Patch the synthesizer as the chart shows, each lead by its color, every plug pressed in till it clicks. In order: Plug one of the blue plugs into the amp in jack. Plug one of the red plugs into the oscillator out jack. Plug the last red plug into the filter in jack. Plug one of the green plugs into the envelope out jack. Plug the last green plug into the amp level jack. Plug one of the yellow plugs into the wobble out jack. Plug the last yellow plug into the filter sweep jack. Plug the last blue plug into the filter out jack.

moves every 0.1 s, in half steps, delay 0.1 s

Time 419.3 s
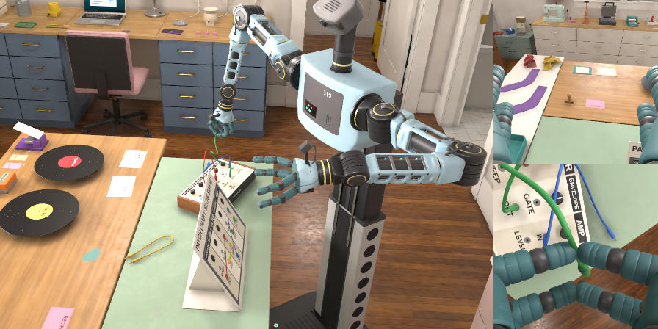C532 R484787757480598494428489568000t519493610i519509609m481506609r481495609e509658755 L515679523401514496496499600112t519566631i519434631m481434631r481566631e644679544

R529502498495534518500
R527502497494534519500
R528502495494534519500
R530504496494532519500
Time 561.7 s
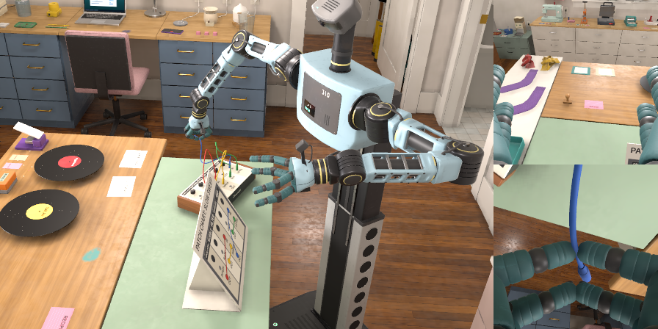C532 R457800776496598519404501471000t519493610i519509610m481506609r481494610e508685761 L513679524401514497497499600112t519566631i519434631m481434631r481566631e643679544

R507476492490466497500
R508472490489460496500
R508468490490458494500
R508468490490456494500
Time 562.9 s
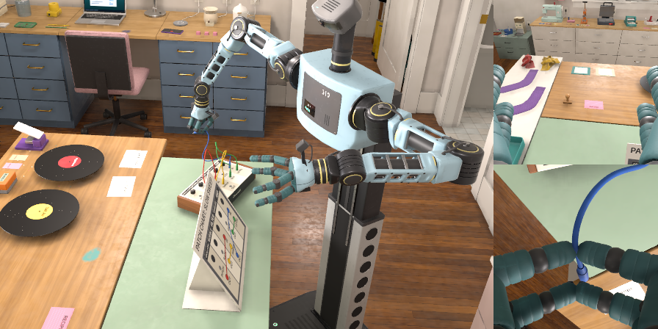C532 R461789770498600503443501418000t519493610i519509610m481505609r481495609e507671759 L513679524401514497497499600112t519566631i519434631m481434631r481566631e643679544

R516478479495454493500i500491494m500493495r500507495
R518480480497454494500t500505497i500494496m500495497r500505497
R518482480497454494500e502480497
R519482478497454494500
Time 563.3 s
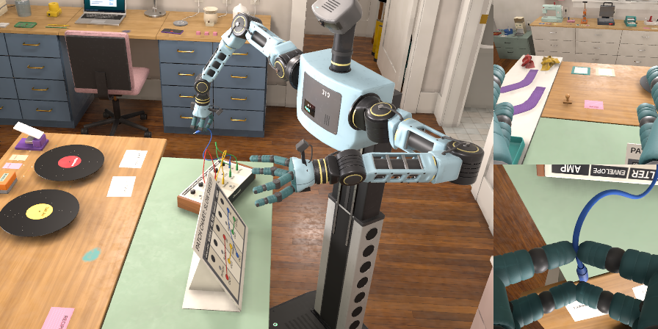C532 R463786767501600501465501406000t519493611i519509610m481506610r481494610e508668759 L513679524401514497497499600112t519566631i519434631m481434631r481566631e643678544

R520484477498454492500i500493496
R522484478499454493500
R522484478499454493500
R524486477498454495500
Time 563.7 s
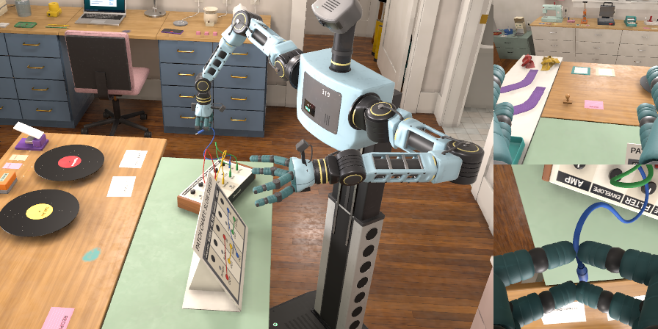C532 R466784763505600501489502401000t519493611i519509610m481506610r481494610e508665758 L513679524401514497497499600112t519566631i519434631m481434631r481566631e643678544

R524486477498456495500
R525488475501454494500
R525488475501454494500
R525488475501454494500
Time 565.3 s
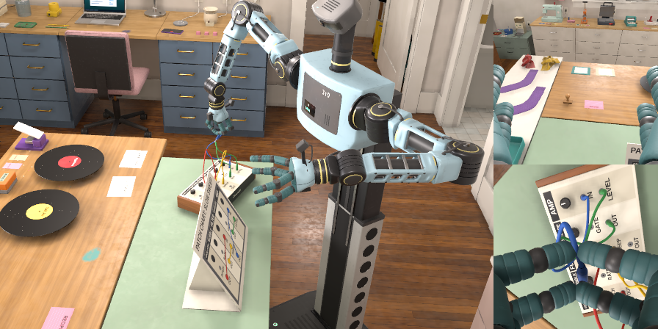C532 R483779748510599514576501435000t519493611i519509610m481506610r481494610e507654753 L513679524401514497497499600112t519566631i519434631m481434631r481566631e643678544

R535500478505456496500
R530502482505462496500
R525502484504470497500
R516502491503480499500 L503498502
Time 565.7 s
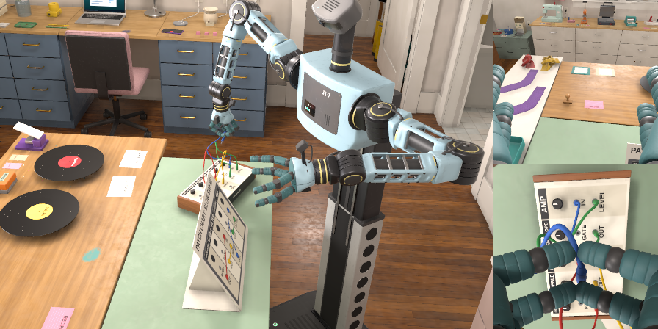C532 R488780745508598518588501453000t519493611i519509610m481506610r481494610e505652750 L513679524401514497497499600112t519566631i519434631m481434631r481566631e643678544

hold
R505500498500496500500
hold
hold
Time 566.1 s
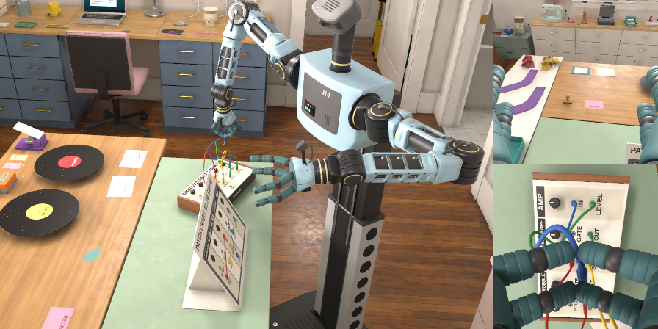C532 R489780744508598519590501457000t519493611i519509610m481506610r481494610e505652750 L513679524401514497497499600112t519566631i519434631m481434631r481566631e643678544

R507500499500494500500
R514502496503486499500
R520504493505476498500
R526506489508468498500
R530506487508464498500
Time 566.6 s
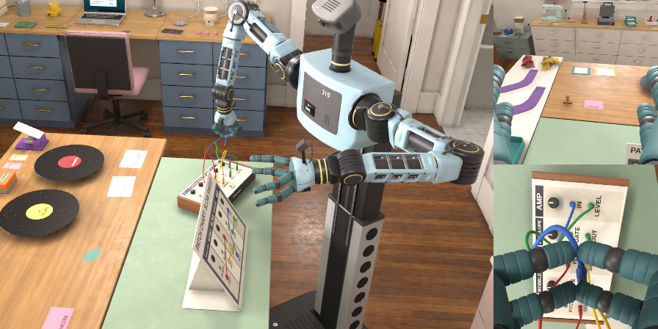C532 R490780744507598521593501464000t519493611i519509610m481506610r481494610e504653749 L513679524401514497497499600112t519566631i519434631m481434631r481566631e643678544

R531506485508460498500
R531506485510460499500
R529506484510460499500
R528508486512460500500t500505496i500492495m500494496r500506496
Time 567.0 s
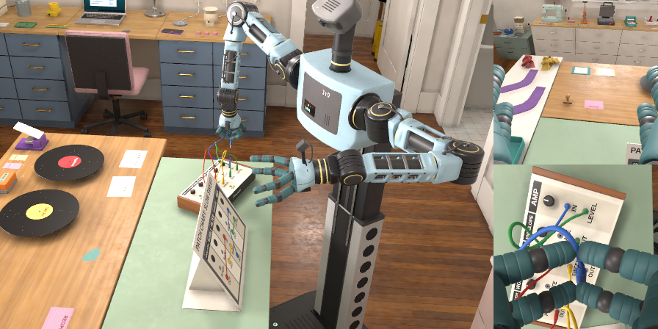C532 R495781742503596527599501484000t519493611i519509610m481506610r481494610e503655750 L513679524401514497497499600112t519566631i519434631m481434631r481566631e643678544

R527508488512460500500i500493496m500495497r500505497
R527510488513460501500
R528510486513460501500
R528510486514460503500r500505496
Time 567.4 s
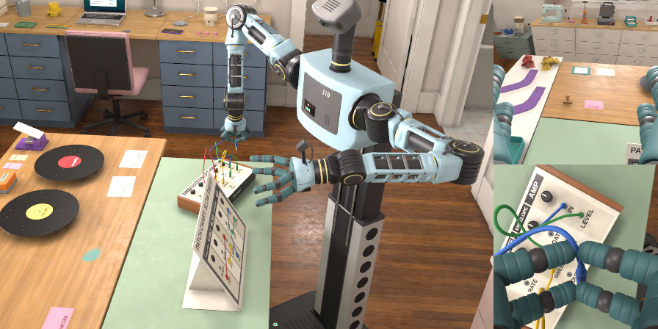C532 R499783740497594533600501505000t519493611i519509610m481506610r481494610e503659751 L513679524401514497497499600112t519566631i519434631m481434631r481566631e643678544

R528510486514460503500
R528512486514460503500m500495496
R527512485516460504500i500492495m500494495r500506495
R528514486517462507500i500493496m500495496r500505496
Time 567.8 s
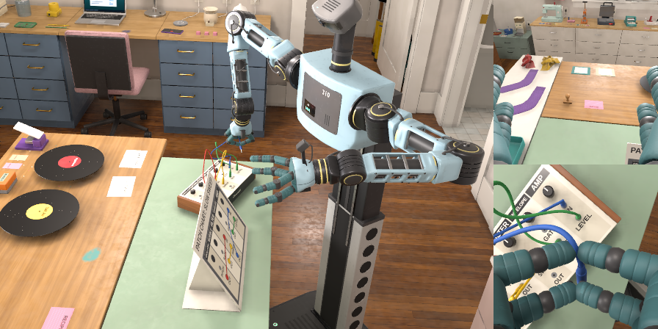C532 R503785737487591539596501529000t519493611i519509610m481506610r481494610e502666754 L513679524401514497497499600112t519566631i519434631m481434631r481566631e643678544

R528516483517462507500
R528518483517464510500
R526518482517464510500
R523520483518464512500i500492495m500494496r500506496
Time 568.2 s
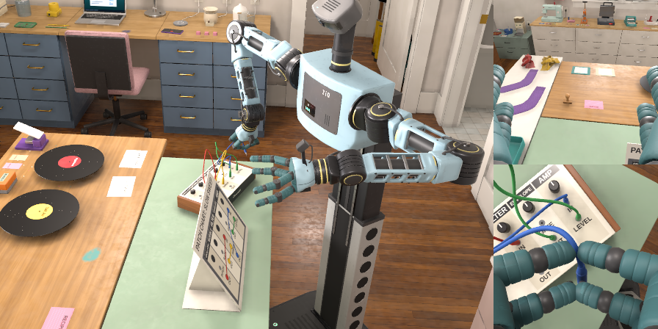C532 R507787735475587544588501547000t519493611i519509610m481506610r481494610e505679759 L513679524401514497497499600112t519566631i519434631m481434631r481566631e643678544

R521520482520464513500t500506496
R520522481519466515500i500491494m500493495r500507495
R520522481521466516500t500507495i500490493m500492494r500508494
R516524479520468518500r500509493
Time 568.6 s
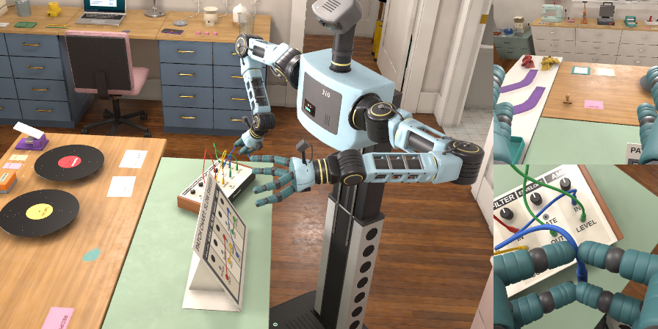C532 R509790732463581546579501561000t519493611i519509610m481506610r481495610e515695764 L513679524401514497497499600112t519566631i519434631m481434631r481566631e643678544

R514526478521468521500t500507494i500489492m500491493
R510528474521468521500
R507530472520468522500
R501534469518468521500
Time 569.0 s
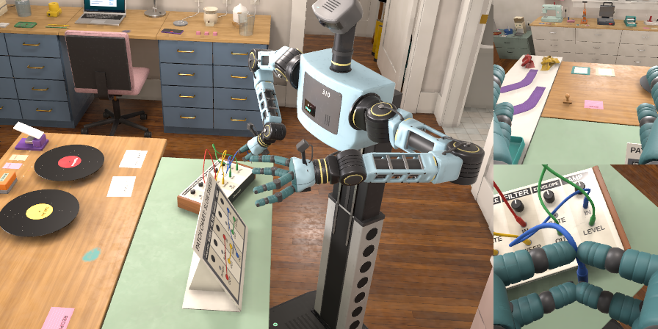C532 R510794729448571547568501574000t519493610i519508610m481505610r481495610e527709764 L513679524401514497497499600112t519566631i519434631m481434631r481566631e643678544

R495538468517468523500
R486540467516468525500
R477542467517470528500
R467542468517472528500
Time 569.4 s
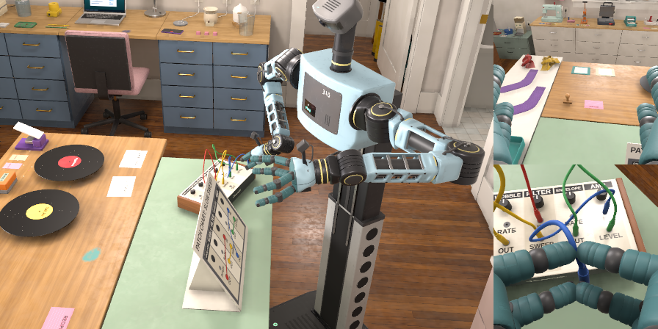C532 R508800724430558543553501585000t519493610i519508610m481505609r481495610e534720760 L513679524401514497497499600112t519566631i519434631m481434631r481566631e643678544

R458542472515476527500
R447538480513480526500
R441534488510486524500
R444526494508490518500
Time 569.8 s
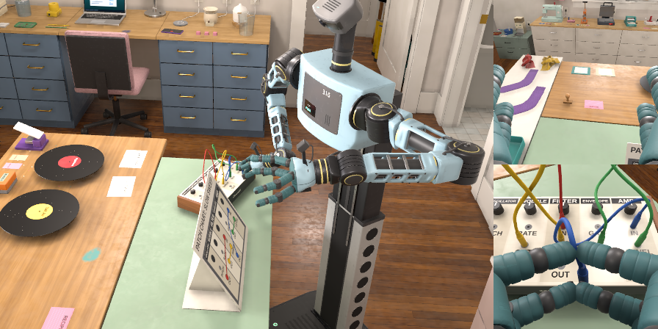C532 R500806720419544538543501590000t519493610i519508610m481505609r481495610e536728755 L513679524401514497497499600112t519566631i519434631m481434631r481566631e643678544

R453518499506494515500
R470510501
Rt500506495i500491494m500492494r500508494
R495502502t500505497i500493496m500495496r500505496
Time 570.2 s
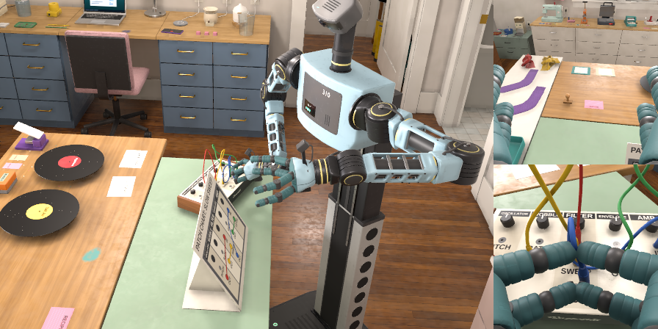C532 R494808719415537538541501591000t519493610i519508610m481505609r481495610e536731752 L513679524401514497497499600112t519566631i519434631m481434631r481566631e643678544

Rt500504497i500494497m500496497r500504497
hold
Rm500495497
hold
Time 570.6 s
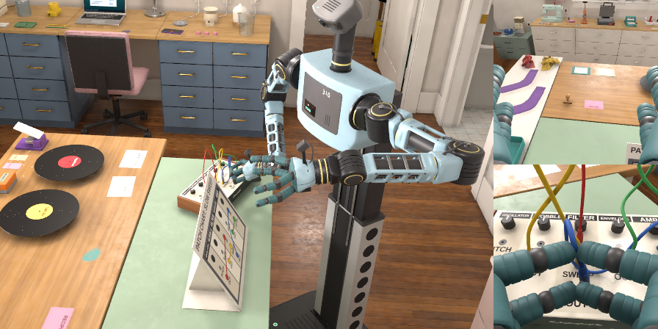C532 R494808719415537537541501591000t519493610i519509610m481506610r481494610e536731752 L513679524401514497497499600112t519566631i519434631m481434631r481566631e643678544

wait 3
Rm500498501r500502501
Rm500500501r500500501
Rm500500501r500500501
Rm500500501r500500501
hold
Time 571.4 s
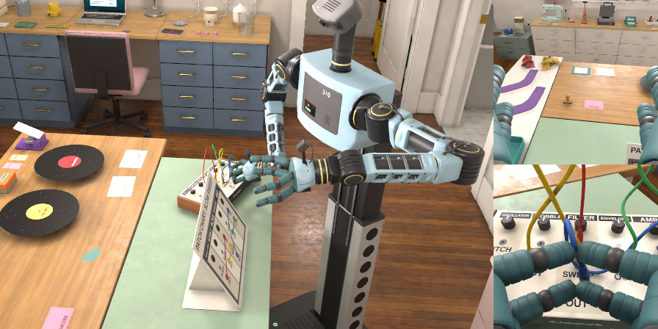C532 R494808719415537537541501591000t519493610i519509610m481507612r481493612e536731752 L513679524401514497497499600112t519566631i519434631m481434631r481566631e643678544

Rm500500501r500500501
Rm500500501r500500501
Rm500500501r500500501
Rm500500501r500500501
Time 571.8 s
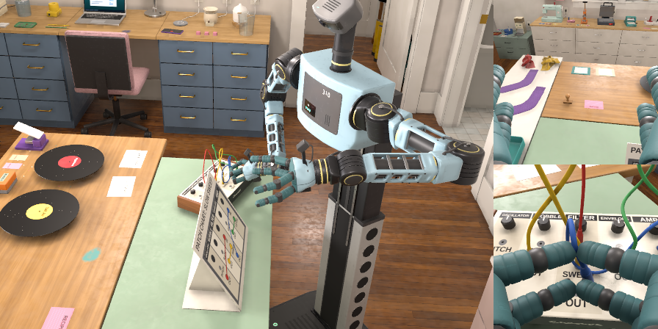C532 R494808719415537537541501591000t519493610i519509610m481508613r481492613e536731752 L513679524401514497497499600112t519566631i519434631m481434631r481566631e643678544

Rm500500502r500500502
Rr500499502
Rm500501502
Rm500501502r500499502
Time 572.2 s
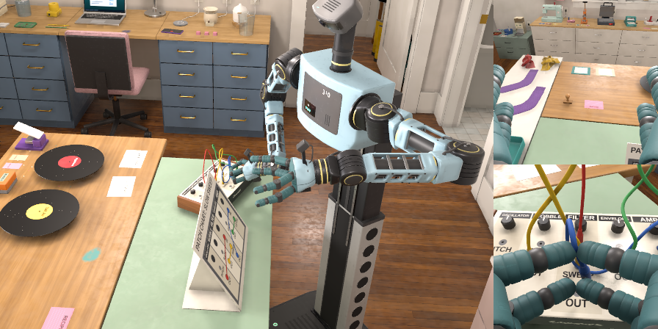C532 R494808719415537537541501591000t519493610i519509610m481508615r481492615e536731752 L513679524401514497497499600112t519566631i519434631m481434631r481566631e643678544

Rm500502502r500499502
Rr500499502
Rm500502502r500498502
Rr500498502
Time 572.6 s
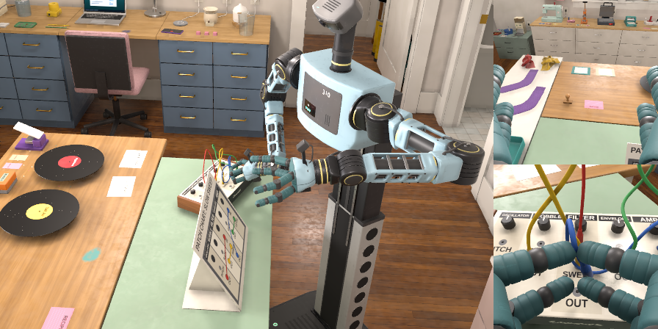C532 R494808719415537537541501591000t519493610i519509610m481509617r481490618e536731752 L513679524401514497497499600112t519566631i519434631m481434631r481566631e643678544

R499502502
Rm500502502r500498502
hold
Rr500498502
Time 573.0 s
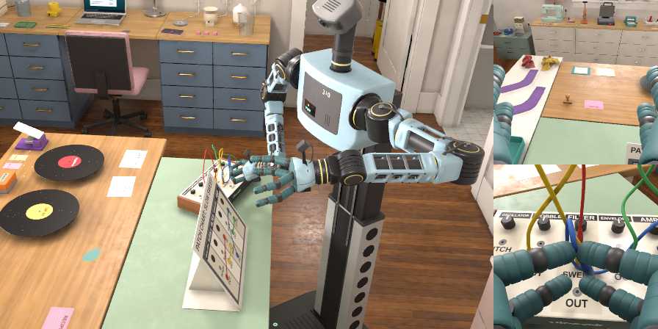C532 R494808719415537537541501591000t519493610i519509610m481511619r481488620e536731752 L513679524401514497497499600112t519566631i519434631m481434631r481566631e643678544

Rm500502502
Rr500498502
hold
Rm500502502r500498502
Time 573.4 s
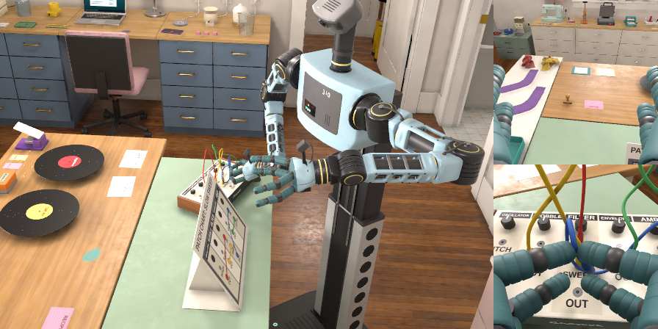C532 R494808719415537537541501591000t519493610i519509610m481512620r481487622e536731752 L513679524401514497497499600112t519566631i519434631m481434631r481566631e643678544

hold
Rr500498501
Rm500502501r500498501
Rm500502501r500498501
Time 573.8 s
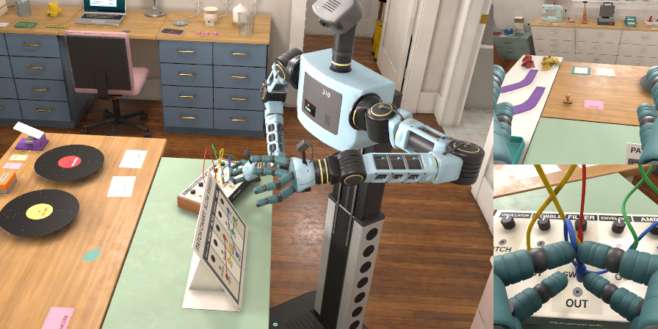C532 R494808719415537537541501591000t519493610i519509610m481514622r481485623e536731752 L513679524401514497497499600112t519566631i519434631m481434631r481566631e643678544

hold
Rm500501501r500499501
Rm500501501r500499501
Rm500501501r500499501
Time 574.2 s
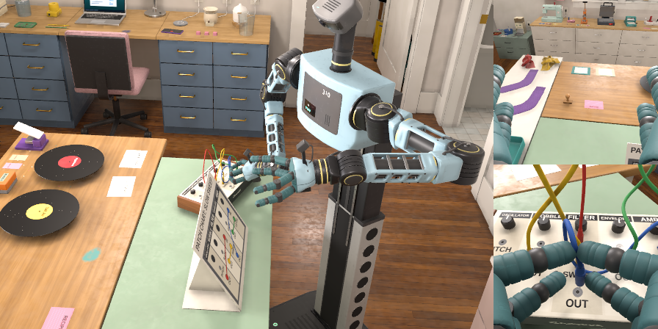C532 R494808719415537537541501591000t519493610i519509610m481516623r481483624e536731752 L513679524401514497497499600112t519566631i519434631m481434631r481566631e643678544

Rm500501501r500499501
Rm500501501r500499501
Rm500501501r500499501
Rm500501501r500499501
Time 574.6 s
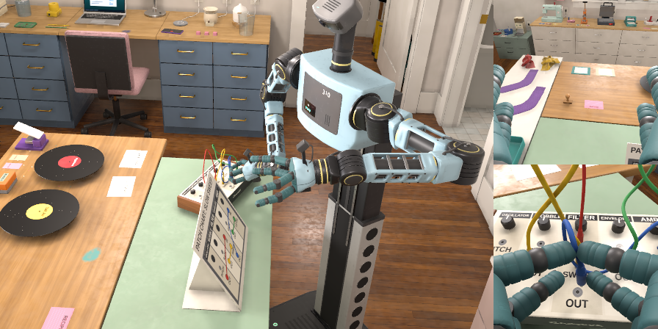C532 R494808719415537537541501591000t519493610i519509610m481517624r481482625e535731752 L513679524401514497497499600112t519566631i519434631m481434631r481566631e643678544

Rm500501501r500499501
Rm500501501r500499501
Rm500501501r500499501
Rm500501501r500499501
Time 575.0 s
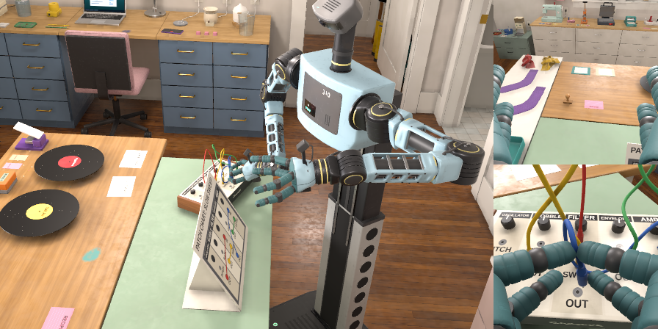C532 R494808719415537537541501591000t519493610i519509610m481519626r481480627e535731752 L513679524401514497497499600112t519566631i519434631m481434631r481566631e643678544

Rm500501501r500499501
R499504502498500499500m500501501r500498501
R499506502496500500500m500501501r500498501
R497512501m500501501
R496514500496500500500m500501501r500499501
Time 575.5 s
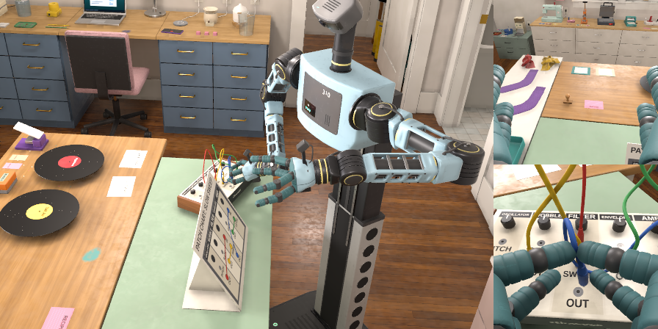C532 R493809719415538537541502591000t519493610i519509610m481521627r481478628e535731752 L513679524401514497497499600112t519566631i519434631m481434631r481566631e643678544

R497518498496500500500m500501501r500499501
R498518499496500500500m500502501r500499501
R500516500r500498501
R499512502m500502501r500498501
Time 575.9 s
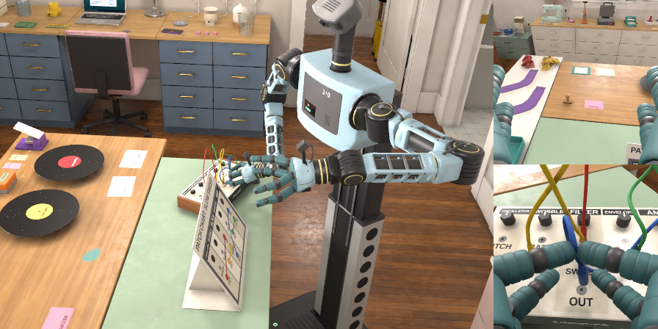C532 R493811719415539536541504591000t519493610i519509610m481522628r481477629e536732751 L513679524401514497497499600112t519566631i519434631m481434631r481566631e643678544

Rr500498501
Rr500498501
Rm500501501
Rm500501501r500498501
Rm500502501
Rm500502501
